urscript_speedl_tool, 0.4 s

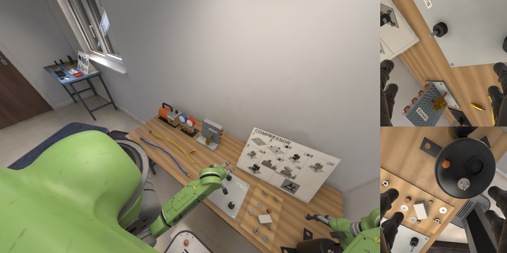R 495 629 46, 0 100 1, -10 1 -100, 118, tips 19 -67 147, 18 67 147, -18 67 147, -18 -67 147. L 166 682 336, 36 79 50, -82 52 -23, 126, tips 18 74 147, 18 -74 147, -18 -74 147, -18 74 147. Base. Camera 819, 0 69 72, 100 0 0

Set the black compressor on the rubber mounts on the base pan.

speedl(in_tool([0.087, 0.075, 0.012, 0.00, 0.00, 0.02]), a=5) # right
rq_move(15) # right
set_thumb([0.000, 0.000, 0.000]) # right
set_index([0.000, 0.000, 0.000]) # right
set_middle([0.000, 0.000, 0.000]) # right
set_ring([0.000, 0.000, 0.000]) # right
speedl(in_tool([0.023, -0.018, 0.006, 0.08, 0.01, 0.14]), a=5) # left
rq_move(0) # left
set_thumb([0.000, 0.000, 0.000]) # left
set_index([0.000, 0.000, 0.000]) # left
set_middle([0.000, 0.000, 0.000]) # left
set_ring([0.000, 0.000, 0.000]) # left
set_base([0.000, 0.000, 0.000])
